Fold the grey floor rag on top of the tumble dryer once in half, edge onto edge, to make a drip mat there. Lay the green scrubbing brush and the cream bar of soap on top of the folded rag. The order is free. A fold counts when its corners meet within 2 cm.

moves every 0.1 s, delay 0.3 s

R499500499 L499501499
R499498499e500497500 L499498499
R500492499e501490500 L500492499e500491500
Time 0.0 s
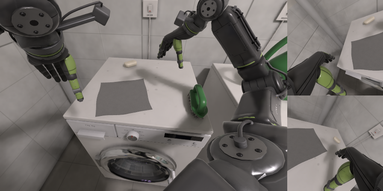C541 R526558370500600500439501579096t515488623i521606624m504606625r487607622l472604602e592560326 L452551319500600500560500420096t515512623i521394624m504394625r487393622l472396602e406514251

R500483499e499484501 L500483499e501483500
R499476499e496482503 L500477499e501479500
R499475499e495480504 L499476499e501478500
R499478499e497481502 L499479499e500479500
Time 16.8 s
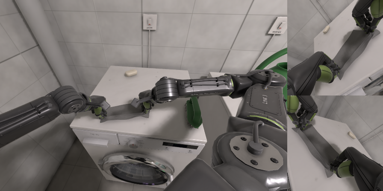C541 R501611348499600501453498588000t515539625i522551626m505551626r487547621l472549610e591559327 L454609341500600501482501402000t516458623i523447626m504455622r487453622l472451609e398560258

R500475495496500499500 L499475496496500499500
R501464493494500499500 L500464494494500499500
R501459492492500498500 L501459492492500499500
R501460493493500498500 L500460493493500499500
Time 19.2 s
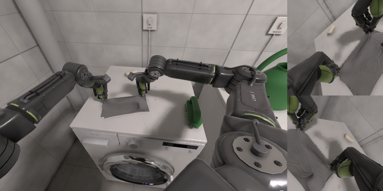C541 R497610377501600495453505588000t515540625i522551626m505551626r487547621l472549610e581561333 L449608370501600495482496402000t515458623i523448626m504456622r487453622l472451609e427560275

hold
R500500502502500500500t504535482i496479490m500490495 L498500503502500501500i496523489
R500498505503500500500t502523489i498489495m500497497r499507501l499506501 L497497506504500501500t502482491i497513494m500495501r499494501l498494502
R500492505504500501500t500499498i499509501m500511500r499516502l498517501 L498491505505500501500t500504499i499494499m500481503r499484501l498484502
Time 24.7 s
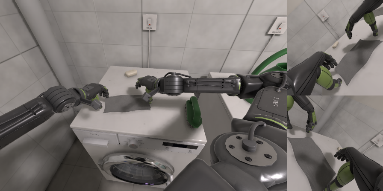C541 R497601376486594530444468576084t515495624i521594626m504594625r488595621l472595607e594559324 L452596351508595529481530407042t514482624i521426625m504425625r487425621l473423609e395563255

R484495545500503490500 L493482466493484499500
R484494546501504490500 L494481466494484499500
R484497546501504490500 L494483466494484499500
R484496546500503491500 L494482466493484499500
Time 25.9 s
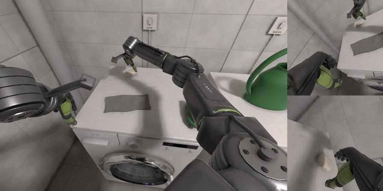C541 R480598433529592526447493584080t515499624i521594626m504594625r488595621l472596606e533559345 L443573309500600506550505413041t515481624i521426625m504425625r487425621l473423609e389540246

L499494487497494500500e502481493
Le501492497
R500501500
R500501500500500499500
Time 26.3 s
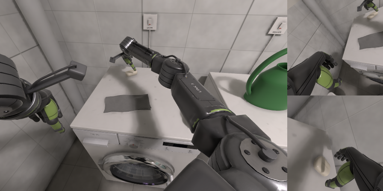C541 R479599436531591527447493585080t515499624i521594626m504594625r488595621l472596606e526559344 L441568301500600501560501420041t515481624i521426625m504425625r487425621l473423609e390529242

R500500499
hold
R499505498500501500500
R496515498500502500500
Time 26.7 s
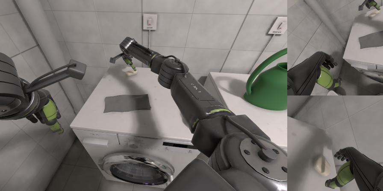C541 R479599436532591527447493585080t515499624i521594626m504594625r488595621l472596606e525559344 L442568301500600501560500420041t515481624i521426625m504425625r487425621l473423609e390528242

R495521498500502500500
R497521499500502500500
R499519498
R500517499
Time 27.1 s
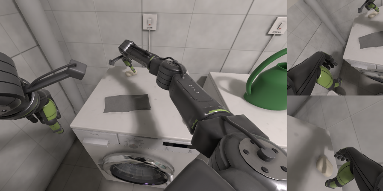C541 R478605436532591526449494586080t515499624i521594626m504594625r488595621l472596606e523561344 L442568301500600500560500420041t515481624i521426625m504425625r487425621l473423609e390528242

R500512499
R500505499
hold
R500500499
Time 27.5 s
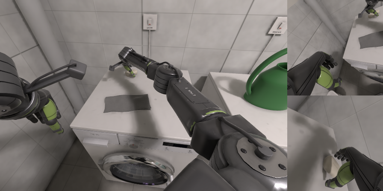C541 R477612436532591525450494586080t515499624i521594626m504594625r488595621l472596606e521564343 L442568301500600500560500420041t515481624i521426625m504425625r487425621l473423609e390528242

Rt500501500m500499500r500498500l501496502
Rt500505500i500497500m500495500r500494500l501487503
Rl500488502
Rt500504500i500497500m500495500r500494500l500493501
Rt500504500i500497500m500495500r500495500l500496500
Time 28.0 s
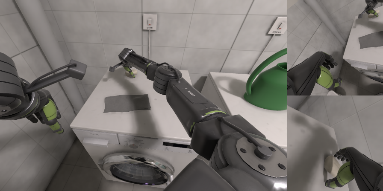C541 R477612436532591526450494586077t515501625i521593626m504593625r488592621l473591608e521564343 L442568301500600500560500420041t515481624i521426625m504425625r487425621l473423609e390528242

Rt500504500i500497500m500495500r500495500l500495500
Rt500504500i500497500m500495500r500495500
Rt500504500i500497500m500495500r500495500l500496500
Rt500504500i500496500m500495500r500495500l500495500
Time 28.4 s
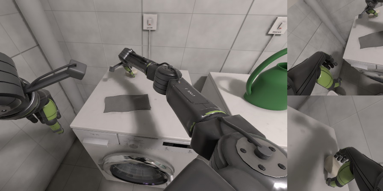C541 R477612436532591526450494586067t515506625i521589626m504586625r488585621l473581609e521564343 L442568301500600500560500420041t515481624i521426625m504425625r487425621l473423609e390528242

Rt500504500m500495500r500495500l500495500
Rt500504500i500496500m500495500r500495500l500495500
Rt500505500i500496500m500495500r500495500l500495500
Ri500496500m500498500r500495500l500495500
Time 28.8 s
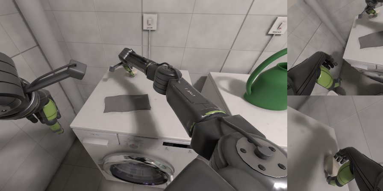C541 R477612436532591526450494586056t515511624i521585626m504580625r488578621l472574609e521564343 L442568301500600500560500420041t515481624i521426625m504425625r487425621l473423609e390528242

Rt499500500i500496500m500501500r500495500l500495500
Ri500495500m500501500r500495500l500495500
Rt500505500i500498500m500498500r500501500l500508500
Rt501512499i500497499m500496499
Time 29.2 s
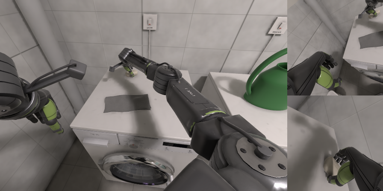C541 R477612436532591526450494586053t515512625i521581626m504578626r488573621l472568609e521564343 L442568301500600500560500420041t515481624i521426625m504425625r487425621l473423609e390528242

Rt502518498i500495499m500495499
Rt501516498i500493499
Rt501515498i500490499m501494499r500499500l500499500
Rm501493499r500498500l500498500
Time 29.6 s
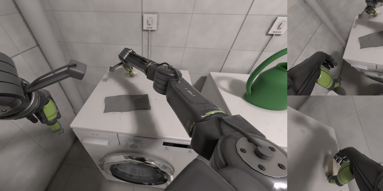C541 R477612436532591526450494586049t515515625i521581625m504578625r488574621l472576609e521564343 L442568301500600500560500420041t515481624i521426625m504425625r487425621l473423609e390528242

R500494499
R500485499t501515498m500494499
R501479499
R501478498
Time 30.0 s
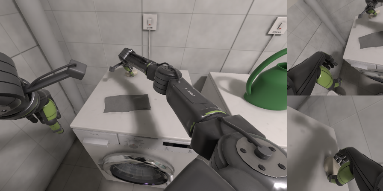C541 R477610436532591526450494586048t516515625i521580625m504577625r488572621l472574609e521564343 L442568301500600500560500420041t515481624i521426625m504425625r487425621l473423609e390528242

R500484498
R500493499
hold
hold
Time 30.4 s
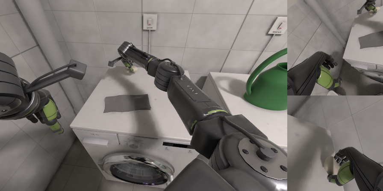C541 R477603436532591526450494586048t516515625i521580625m504577625r488572621l472574609e522560344 L442568301500600500560500420041t515481624i521426625m504425625r487425621l473423609e390528242

R500500497501499500500
R498499489501496500500e520499504
R496499479500492500500e532500505
R493499467500488500500e538503505
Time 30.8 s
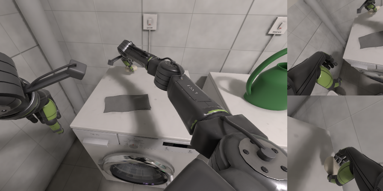C541 R477603436532591526449493586048t516515625i521580625m504577625r488572621l472574609e523560344 L442568301500600500560500420041t515481624i521426625m504425625r487425621l473423609e390528242

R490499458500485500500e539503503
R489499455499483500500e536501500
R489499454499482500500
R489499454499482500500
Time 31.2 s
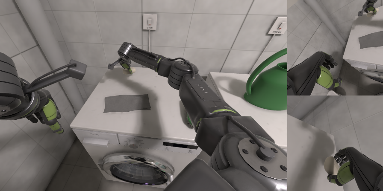C541 R474602423527591532435493576048t516515625i521580625m504577625r488572621l472574609e539561345 L442568301500600500560500420041t515481624i521426625m504425625r487425621l473423609e390528242

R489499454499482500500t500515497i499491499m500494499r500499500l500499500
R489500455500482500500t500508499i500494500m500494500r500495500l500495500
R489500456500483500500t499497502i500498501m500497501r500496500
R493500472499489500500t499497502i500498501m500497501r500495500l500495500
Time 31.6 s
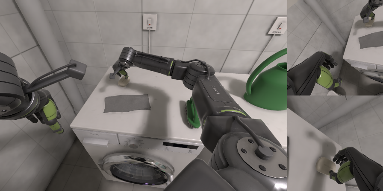C541 R468602401517591538415493553026t516530622i521571624m504571624r488571621l472574609e551562344 L442568301500600500560500420041t515481624i521426625m504425625r487425621l473423609e390528242

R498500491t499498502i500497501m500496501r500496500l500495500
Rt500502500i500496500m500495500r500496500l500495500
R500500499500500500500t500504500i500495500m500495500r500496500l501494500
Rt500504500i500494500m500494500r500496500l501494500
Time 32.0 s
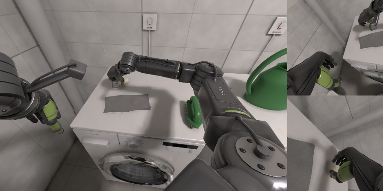C541 R465602392512591540409493541024t515529624i521568626m504567625r488566621l472568609e555562344 L442568301500600500560500420041t515481624i521426625m504425625r487425621l473423609e390528242

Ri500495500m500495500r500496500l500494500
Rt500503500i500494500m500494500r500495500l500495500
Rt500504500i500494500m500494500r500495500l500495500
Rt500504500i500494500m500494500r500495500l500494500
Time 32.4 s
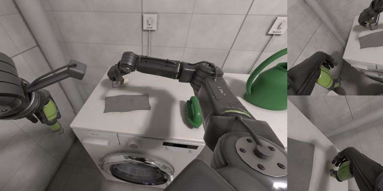C541 R465602392512591540409493541012t515533624i521561626m504559626r488560621l472560609e555562344 L442568301500600500560500420041t515481624i521426625m504425625r487425621l473423609e390528242

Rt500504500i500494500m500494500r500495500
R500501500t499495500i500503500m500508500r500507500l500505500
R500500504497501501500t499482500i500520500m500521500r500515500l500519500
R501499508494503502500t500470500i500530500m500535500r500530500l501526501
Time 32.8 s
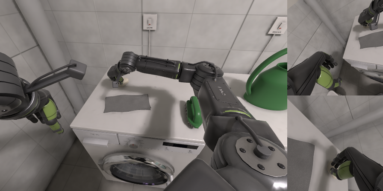C541 R465602392512591540409493541001t516537624i521554626m504552626r488554622l472553609e555562344 L442568301500600500560500420041t515481624i521426625m504425625r487425621l473423609e390528242

R501497513491505504500t500468500i500534500m500533500r500533500l499530499
R502497518489506505500i500523499m500521499l499521498
R502497521487507505500l501512497
R502497521487507506500l501507497
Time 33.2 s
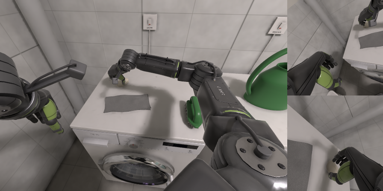C541 R466601395510594531411494546058t515510625i521583626m504585626r488583622l472581611e554562344 L442568301500600500560500420041t515481624i521426625m504425625r487425621l473423609e390528242

R502497520487506506500m500501500
R502497518488506505500l500502500
R502498514491505504500l501499501
R502499509494503502500l501499501
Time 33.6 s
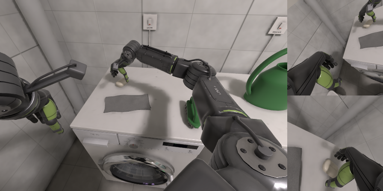C541 R466600404504599511417497555080t515499624i521594625m504594625r488595622l472595607e547562345 L442568301500600500560500420041t515481624i521426625m504425625r487425621l473423609e390528242

R501499504497502501500l500501500
hold
R500501499
hold
